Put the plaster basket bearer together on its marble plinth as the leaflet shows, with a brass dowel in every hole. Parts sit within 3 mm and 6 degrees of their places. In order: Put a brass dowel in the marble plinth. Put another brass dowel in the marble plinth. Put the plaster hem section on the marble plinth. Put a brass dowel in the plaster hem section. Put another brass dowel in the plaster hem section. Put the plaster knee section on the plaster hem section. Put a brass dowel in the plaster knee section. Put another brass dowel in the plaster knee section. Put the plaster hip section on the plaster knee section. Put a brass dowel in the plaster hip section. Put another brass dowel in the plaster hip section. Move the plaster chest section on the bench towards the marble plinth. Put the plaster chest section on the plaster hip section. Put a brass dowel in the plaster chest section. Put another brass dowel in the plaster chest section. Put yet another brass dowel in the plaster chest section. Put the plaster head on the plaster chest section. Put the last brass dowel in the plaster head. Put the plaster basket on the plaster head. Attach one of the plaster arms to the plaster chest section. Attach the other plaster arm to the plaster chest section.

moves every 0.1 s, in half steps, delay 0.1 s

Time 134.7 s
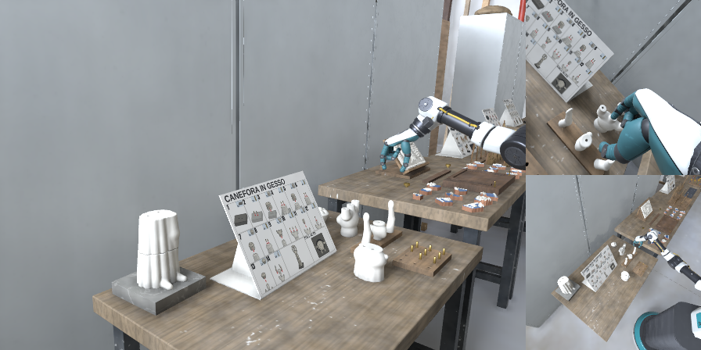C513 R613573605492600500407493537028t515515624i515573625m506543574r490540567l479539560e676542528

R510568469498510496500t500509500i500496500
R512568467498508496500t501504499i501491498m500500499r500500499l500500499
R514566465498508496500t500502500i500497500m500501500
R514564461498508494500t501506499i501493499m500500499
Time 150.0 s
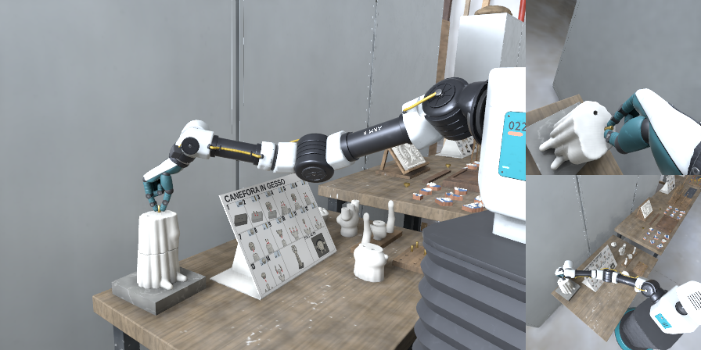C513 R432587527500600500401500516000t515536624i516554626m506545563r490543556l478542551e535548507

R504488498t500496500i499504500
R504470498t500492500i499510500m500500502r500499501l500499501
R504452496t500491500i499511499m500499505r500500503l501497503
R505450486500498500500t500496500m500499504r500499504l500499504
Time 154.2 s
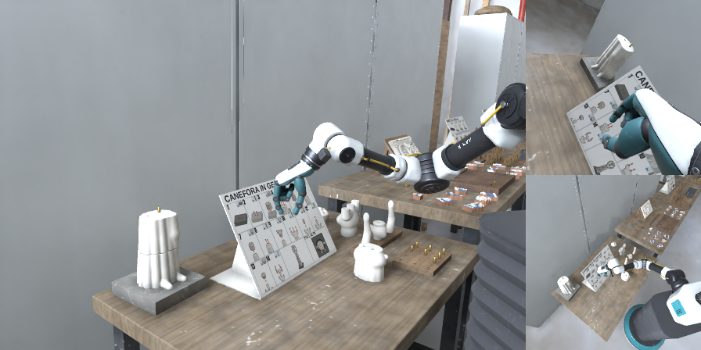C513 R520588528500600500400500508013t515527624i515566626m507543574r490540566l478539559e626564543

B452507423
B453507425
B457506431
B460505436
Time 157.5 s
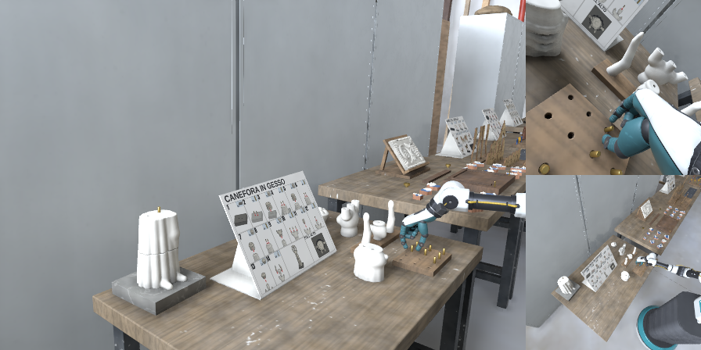C513 R629637587500600500413500549011t515528624i515565626m507543574r490540566l478539559e712580525

Rt500504500i501494500
Ri501494500
Rt500504500i501494500
Rt500504500i501494499
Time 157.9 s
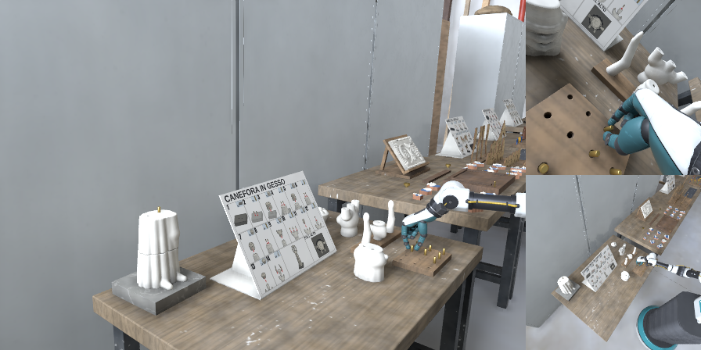C513 R629637587500600500413500549002t515533624i516557626m507543574r490540566l478539559e712579525

Rt500504500i500495499
Rt500502499
Rt501506498i501492497m500500498r500500498l501500499
Rt501510497i502489496m500500497r500500497l501500497
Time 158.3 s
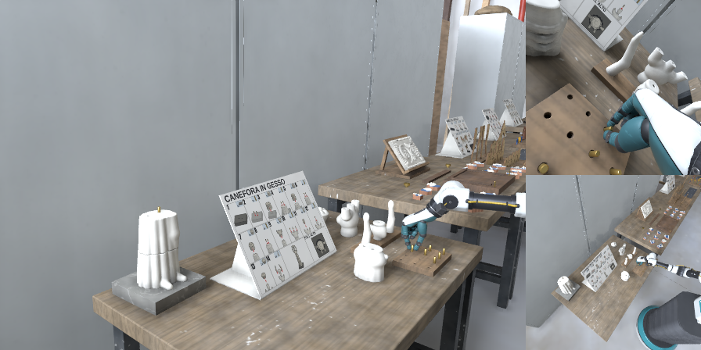C513 R629637587500600500413500549000t515535625i516555626m507543574r490540566l478539559e712579525

Rt501510497m500500497
Rt501511497m500500497r500500497
Rt501510497m500500497r500500497l501500498
Ri502489496m500500497l501501498
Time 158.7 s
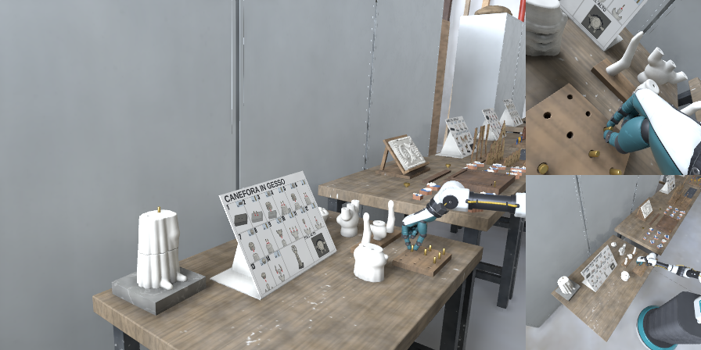C513 R629637587500600500413500549000t515535624i516553626m507543570r490540563l479539557e712579525

Rm500500497r500500497l500500498
R502496498m500500497l500500498
Rm500500497r500501497l500500498
hold
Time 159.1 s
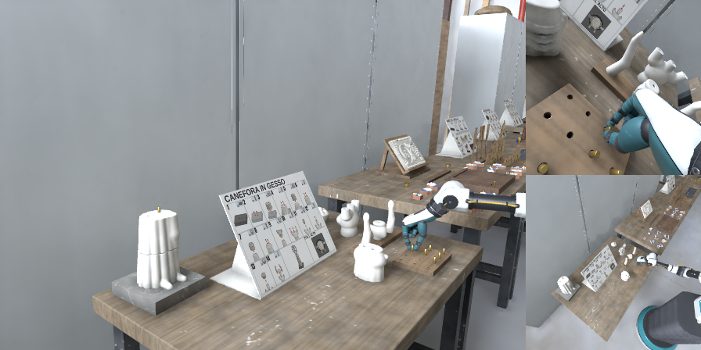C513 R629637587500600500413500549000t515536624i517554626m507543567r490540560l479540554e712579525

Rm500501498r500501498l500501498
hold
R502488496
R502476496m500501499r500501499l500501499
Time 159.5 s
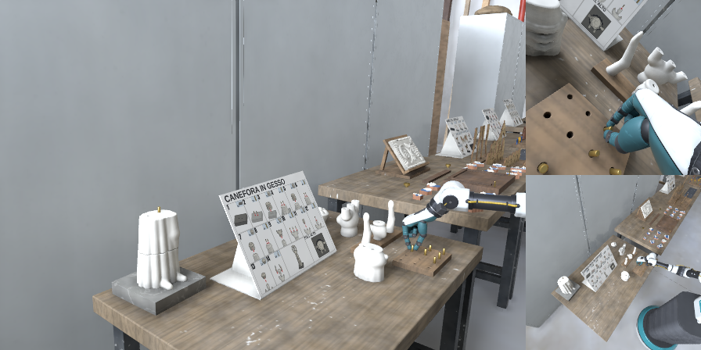C513 R629637587500600500413500549000t515536624i517554626m507544564r490541557l478541552e712579525

R498460496
R496450494
R489434485500504498500r499502499
R482420473498508496500
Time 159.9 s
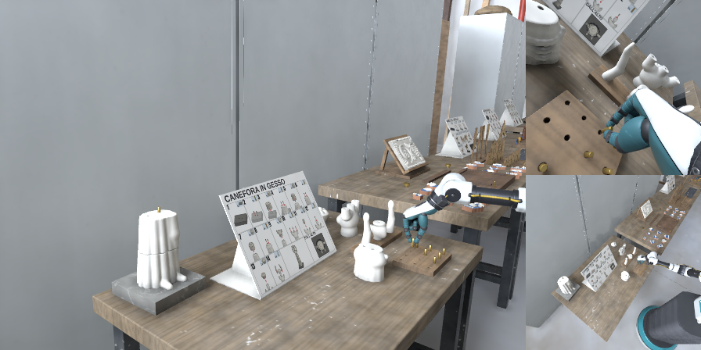C513 R629630586501600500413500549000t515536624i517553626m507545563r490542556l478542551e714578527

R476404462498512498500
R477396456500516498500
R481396455500518500500
R483398455500518500500
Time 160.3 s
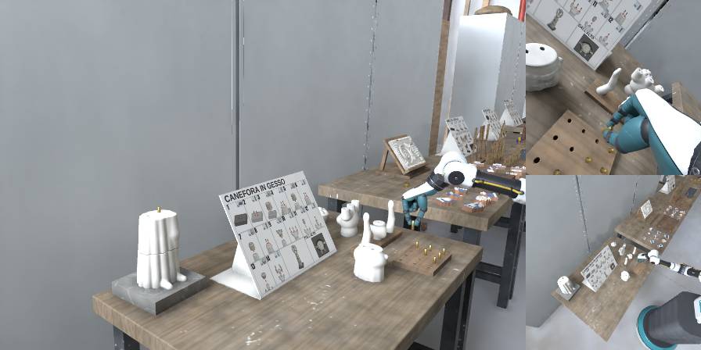C513 R624610579502600500418502558000t515536624i517553626m507545563r490543556l478542551e714576528

R488410459500516502500
R492428467500512502500
R495454478500508502500
R497476488
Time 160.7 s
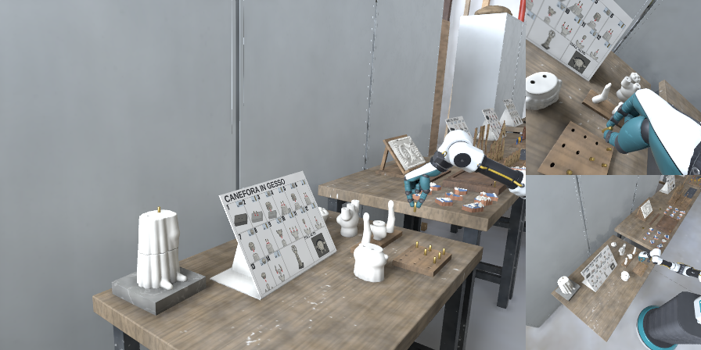C513 R622595572500600500424500565000t515536624i517553626m507545563r490543556l478542551e710576529

R500492496
hold
hold
hold
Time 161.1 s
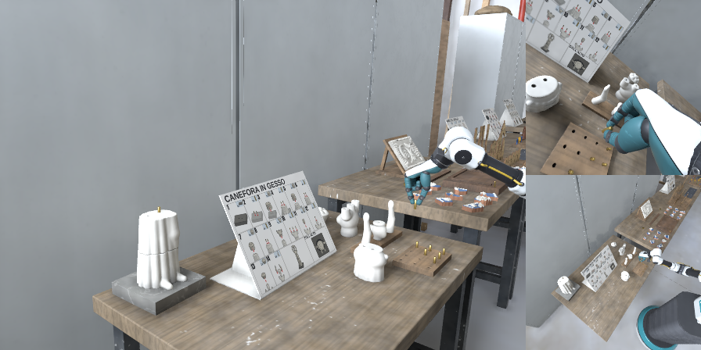C513 R622593571500600500425500566000t515536624i517553626m507545563r490543556l478542551e710576529

B503500505
B509499515
Rt502510497i501490497 B516499526
B522499535
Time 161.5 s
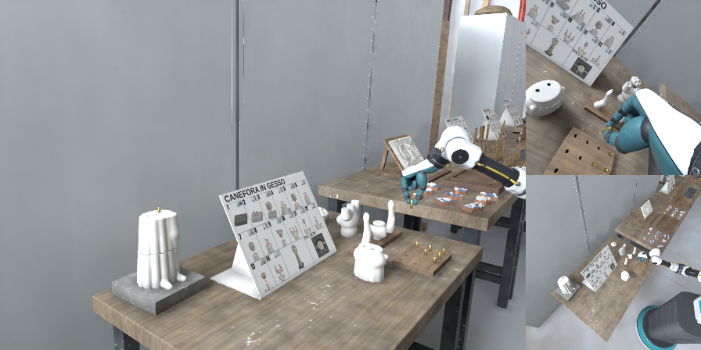C513 R616592569500600500423500564000t515536624i517553626m507545563r490543556l478542551e706576530

B528499544
B534499554
B538500560
B541500567
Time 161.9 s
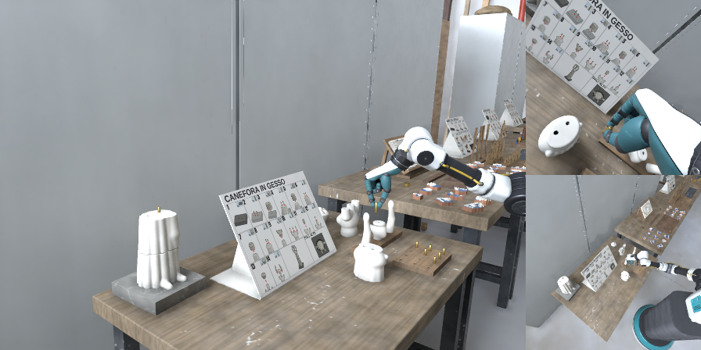C513 R589593562500600500416500554000t515536624i516554626m507545563r490543556l478542551e681576533

B544500573
B547500576
B548500577
B548500578
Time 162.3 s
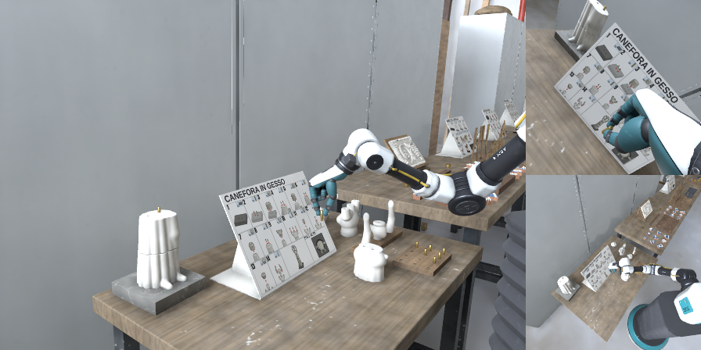C513 R538593536500600500405500532000t515536624i516554626m507545563r490543556l478542551e641576532

B548500577
B546500575
B544500571
B541500566
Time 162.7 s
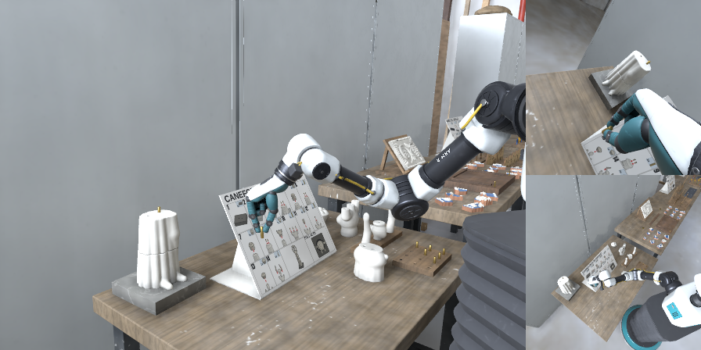C513 R497593501500600500400500509000t515536624i516554626m507545563r490543556l478542551e598576521

B537500559
B532499552
B527499544
B521499535
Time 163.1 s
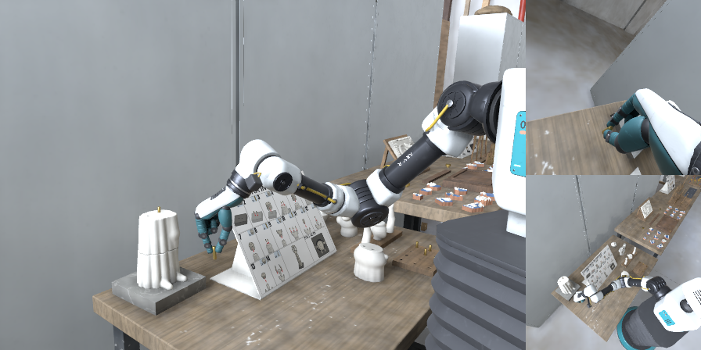C513 R473593469500600500400500491000t515536624i516554626m507545563r490543556l478542551e567576506

B515499524
B509500514
hold
hold
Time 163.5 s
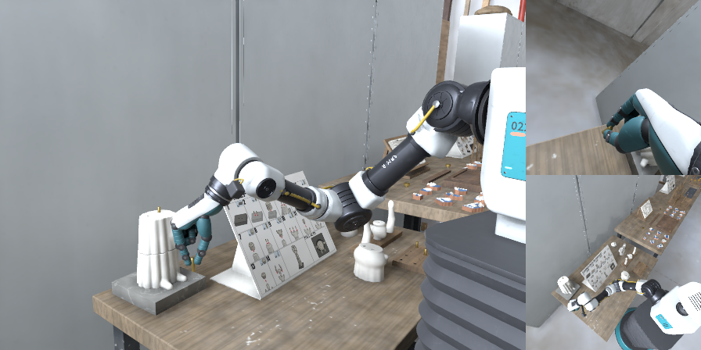C513 R466593456500600500401500485000t515536624i516554626m507545563r490543556l478542551e555576498

hold
hold
hold
hold
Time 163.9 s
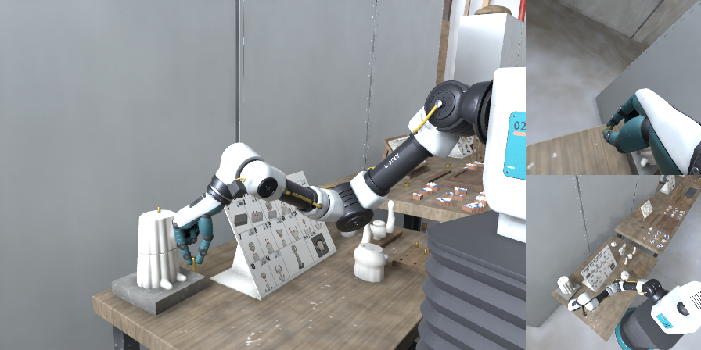C513 R466593457500600500401500485000t515536624i516554626m507545563r490543556l478542551e555576497

hold
hold
R483492515502502498500
R460486536504504496500
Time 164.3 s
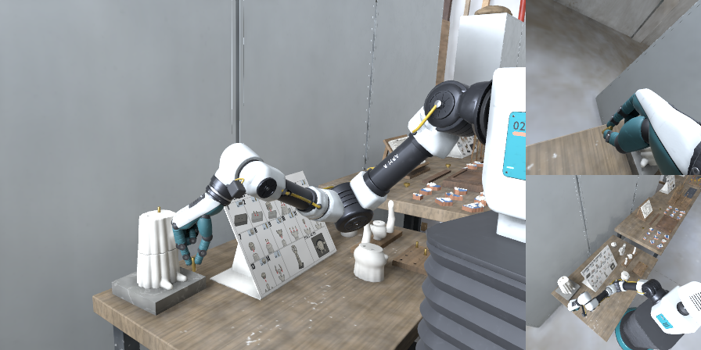C513 R466593457500600500401500485000t515536624i516554626m507545563r490543556l478542551e555576497

R438478558504508494500
R427472574504510492500
R423464587502510492500
R422460593500510494500
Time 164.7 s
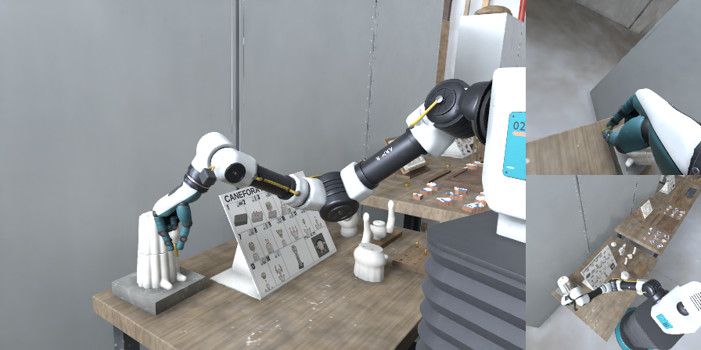C513 R452589470506600503401506491000t515536624i516554626m507545563r490543556l478542551e546570496

R428458600500512498500
R433458606498512502500
R439458611498512506500
R447460611498510508500
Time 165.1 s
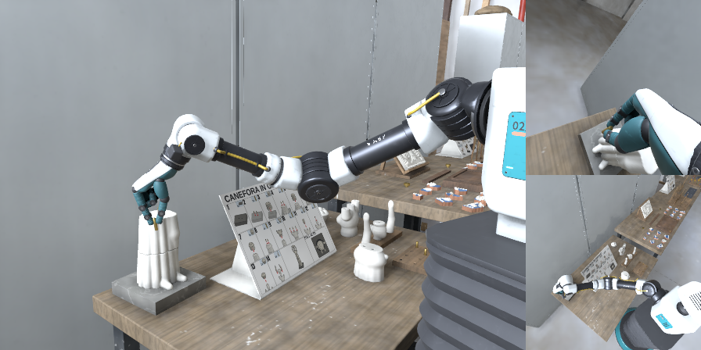C513 R437581491508600501400508499000t515536624i516554626m507545563r490543556l478542551e535557495

R457464612499510510500
R470472604501510510500
R483486585504508508500
R492502562504506508500
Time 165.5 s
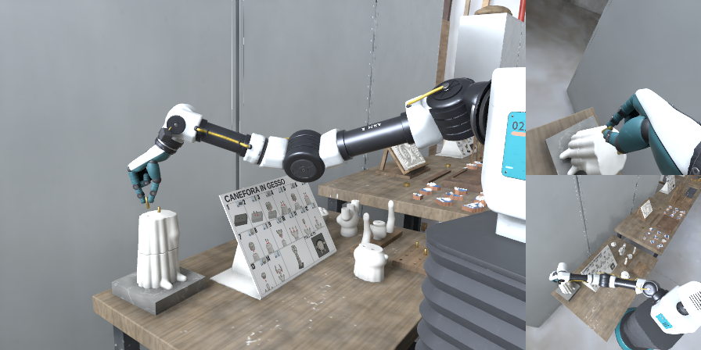C513 R428576513503600499400503505000t515536624i516554626m507545563r490543556l478542551e528544495

R498520532
R501528514
R504520502
hold
